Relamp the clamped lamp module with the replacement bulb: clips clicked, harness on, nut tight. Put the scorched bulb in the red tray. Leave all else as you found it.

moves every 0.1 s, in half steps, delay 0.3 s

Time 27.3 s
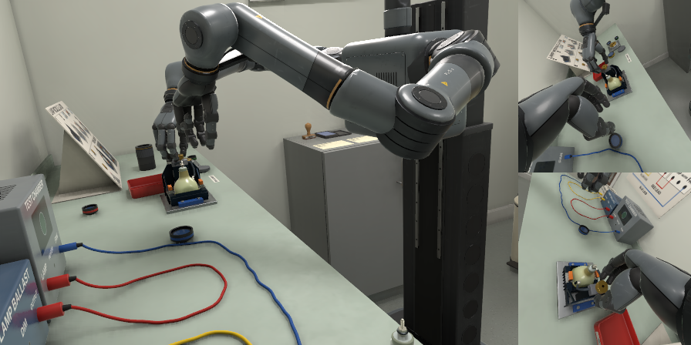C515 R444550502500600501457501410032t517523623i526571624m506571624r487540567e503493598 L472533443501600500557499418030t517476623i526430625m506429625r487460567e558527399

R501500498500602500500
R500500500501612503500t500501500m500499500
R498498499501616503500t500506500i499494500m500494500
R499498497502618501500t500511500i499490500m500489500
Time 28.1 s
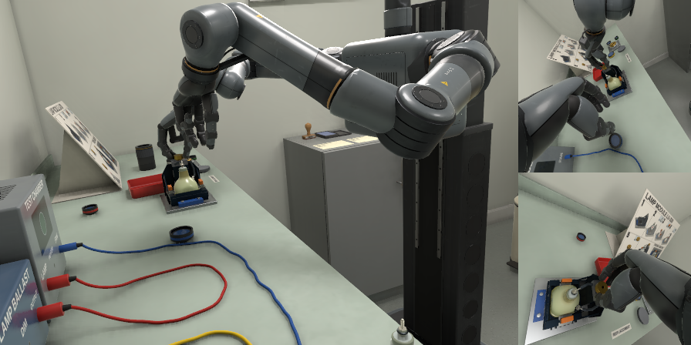C515 R445551501501600499413501549019t516528624i525565624m506563624r487540567e489499576 L472533443501600500557499418030t517476623i526430625m506429625r487460567e558527399

R499498502502466501500i499492497m500494497r500500497
R499498504500414500500t503514496i499492498m500494498r500500497
R499496504500388500500t503515495i499491498m500493498r500500497
R497498501500382500500t503518494i499490498m500493498r500500497e544488597
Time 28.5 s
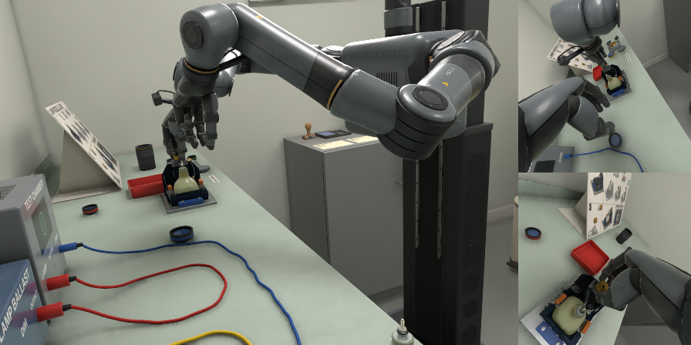C515 R445551501500600500443500582017t516530623i525565624m506564623r487540564e487494567 L472533442501600500557499418030t517476623i526430625m506429625r487460567e558527399

R498498499500380500500t502520494r500500497
R500498500500380500500t502520493
R500498500498388499500r500501497
R499498497498398499500 L501500498
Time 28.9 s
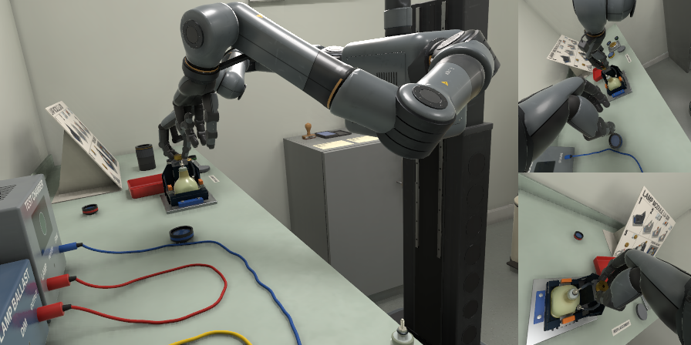C515 R445551502501600500401501512016t517530623i525564624m506562623r487540561e496492589 L472533443501600500557499418030t517476623i526430625m506429625r487460567e558526399

R499498497497404501500
R501498498497412501500r500501499e509488506
R499498497500416500500
R499500497500416500500
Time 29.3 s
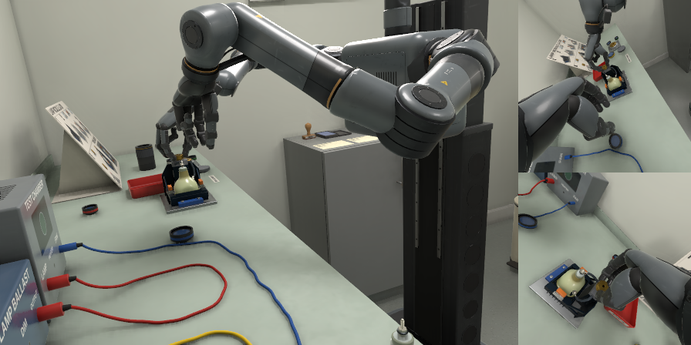C515 R445551502501600501423501436016t517531623i525565624m506562623r487541557e504491598 L472533443501600500557499418030t517476623i526430625m506429625r487460567e558527398

R501498498500416500500e473532476
R501498498500412500500e464548466
R501500498501404498500
R503498497501390498500
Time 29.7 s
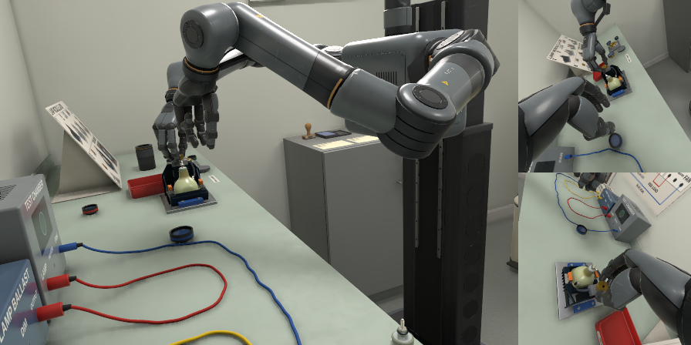C515 R445550502500600501476500403016t517531623i525565624m506562623r487542557e500493595 L472533443501600500557499418030t517476623i526430625m506429625r487460567e559527398

R503498499501382498500 L500500500
R503500499501384498500t501517495m500494498r500501500e456522393
R504498500502416501500t500508498i500496499m500497499
R504498500502462501500t500499500i500501500m500501500r500499500e489494461
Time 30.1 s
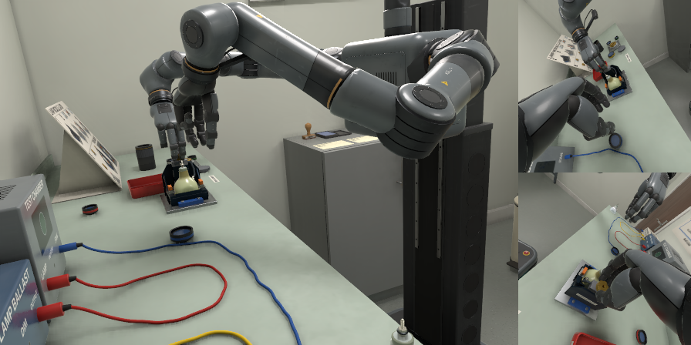C515 R444550502499600500540500408016t517531623i525565624m506562623r487542557e493500585 L472533443501600500557499418030t517476623i526430625m506429625r487460567e559527398

Rr500499500
Rt500499500i500502500m500502500
Rt500500499i500503500m500503500
Rt500498499i500504500m500504500
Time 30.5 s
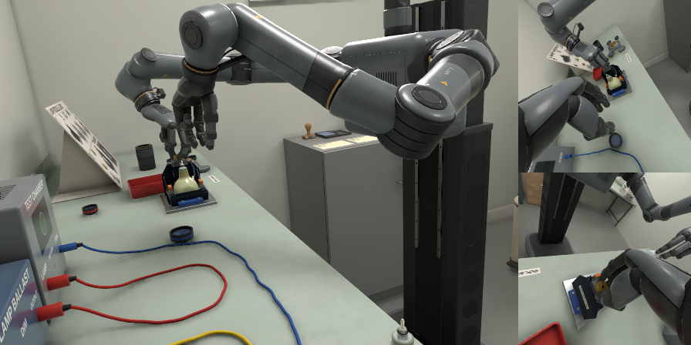C515 R444550501500600498585499447019t517528623i525565624m506562623r487542557e487502570 L472533443501600500557499418030t517476623i526430625m506429625r487460567e558527399

Rt500496500i500504500m500506501r500499504
Rt500495501m500505501r500498506
Rr500498506
R500500500500502500500t500498500i500501500r500500506
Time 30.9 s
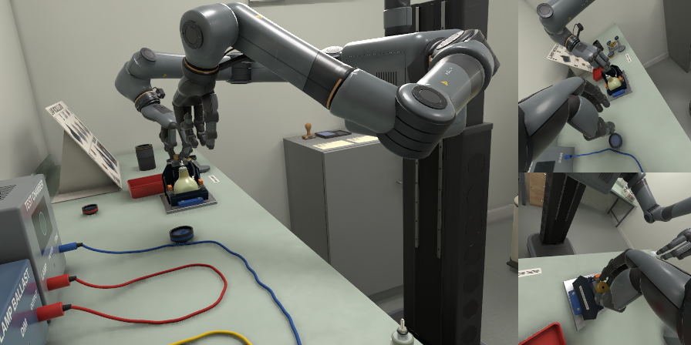C515 R444550502500600499585500447024t517526622i525569624m506566623r487542557e487502569 L472533443501600500557499418030t517476623i526430625m506429625r487460567e558527399

R500500500502536501500m500501500
R500500500502584501500
R501500503500610500500e542478600
R502498505498616499500r500500501
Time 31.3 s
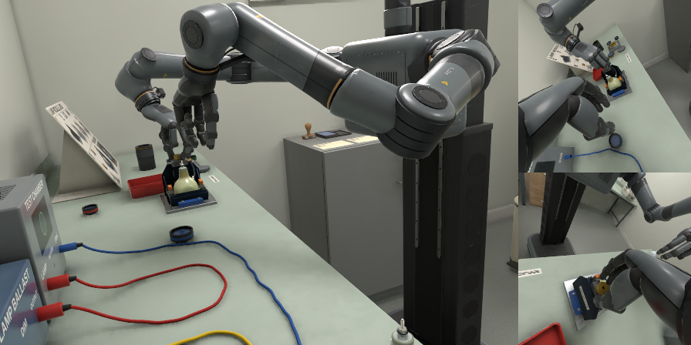C515 R444550501500600500583500444032t517522623i526571624m506570624r487540564e487502572 L472533443501600500557499418030t517476623i526430625m506429625r487460567e558527399

R501498503497610501500
R503498499497596501500e546466559
R501500498497590501500
R501500496497586501500 L501500498
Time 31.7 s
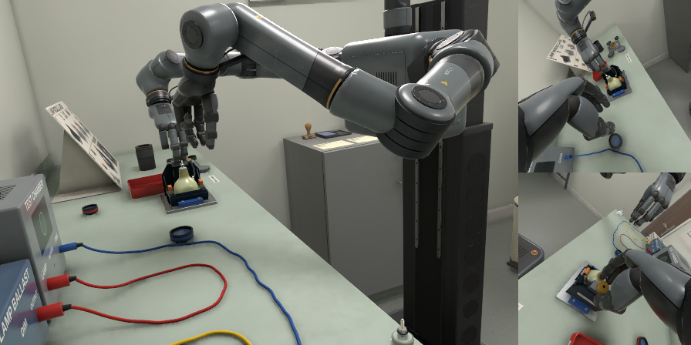C515 R444550502500600501527501404032t517522623i526571624m506571624r487541566e495498588 L472533443501600500557499418030t517476623i526430625m506429625r487460567e558527399

R503498497497582501500
R503498499499582502500
R500498500499588502500 L500500500
R500500500499592502500
